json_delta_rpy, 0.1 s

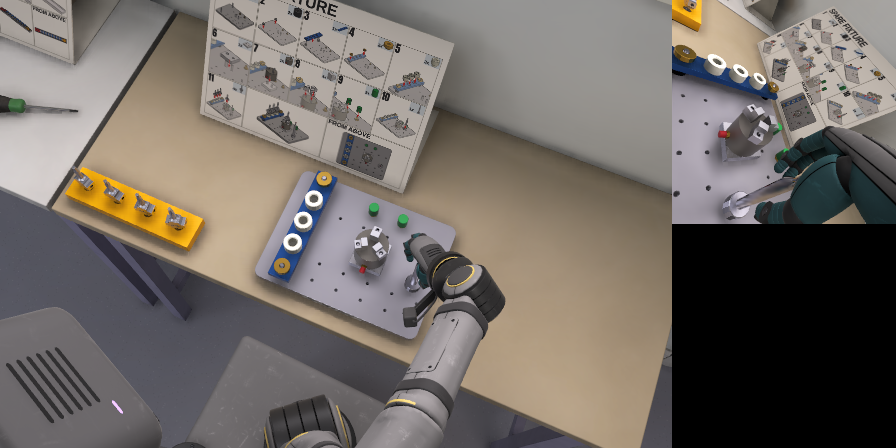R 370 -38 108, 0 0 -100, 73 69 0, 32, tips 13 17 105, 18 62 105, 4 62 105. Base. Camera 9 -63 1126, 34 16 -93, 44 -90 1

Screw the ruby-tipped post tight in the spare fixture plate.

{"arm": {"position": {"x": 0.8, "y": 0.5, "z": 0.8}, "rotation": {"roll": 0.0, "pitch": 0.0, "yaw": 9.5}, "grip": 0.39}}
